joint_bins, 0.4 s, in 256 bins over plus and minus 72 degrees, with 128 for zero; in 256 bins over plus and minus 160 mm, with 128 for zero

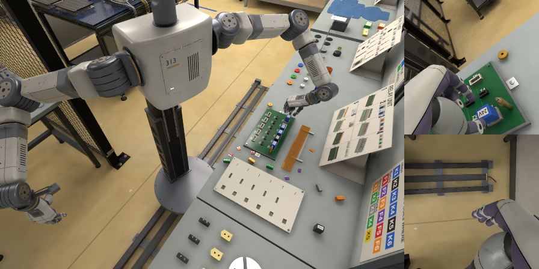R joints 107 134 -129 102 71 -76 -4, 62 -582 102, -66 24 -71, 67 -24 -71, 96, tips 15 -12 123, 21 106 124, 4 106 125, -13 107 122, -28 104 102. L joints 60 77 -96 83 104 -89 -158, 301 518 89, -2 -1 -100, 93 35 -2, 17, tips 15 -24 125, 16 -69 125, 7 -44 74, -10 -40 66, -21 -39 59. Torso joints 819. Base. Camera 672 -330 910, -51 37 -78, 61 79 -2

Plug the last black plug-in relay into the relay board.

129 127 127 126 128 128 127 255 128 128 128 128 128 128 128 128 128 128 128 128 128 128 128 128 128 128 129 128 128 129 46 128 128 128 128 128 128 128 128 128 128 128 128 128 128 128 128 130 124 126
